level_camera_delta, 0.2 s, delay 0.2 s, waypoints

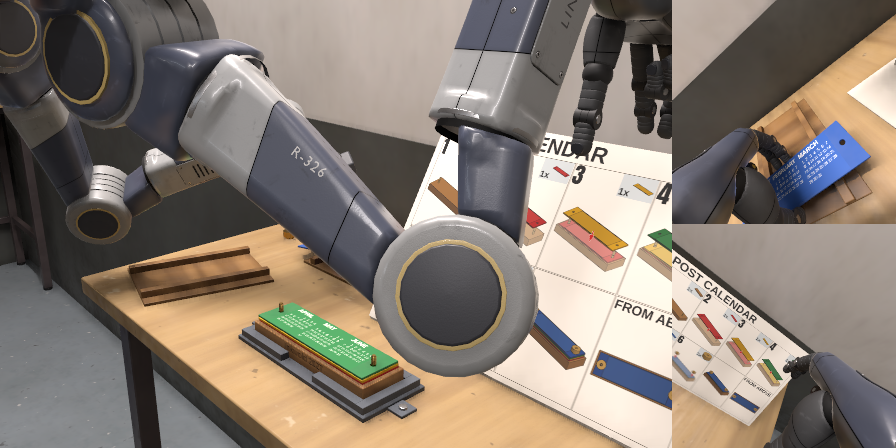R 238 118 566, 0 100 0, 77 0 63, 96, tips 15 -12 123, 24 105 124, 6 106 125, -10 40 66, -22 39 60. L 20 404 1036, 0 100 0, -75 0 -66, 54, tips 15 -9 124, 24 -78 126, 6 -78 126, -10 -40 65, -22 -39 59. Base. Camera 441, 0 33 94, 100 1 0

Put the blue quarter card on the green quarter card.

R500500501500500500500t500500500i500500500m500500500r500499501l501500500 L478457466500500501485t500496499i500503499m500502499r499499497l500500499 B501500500
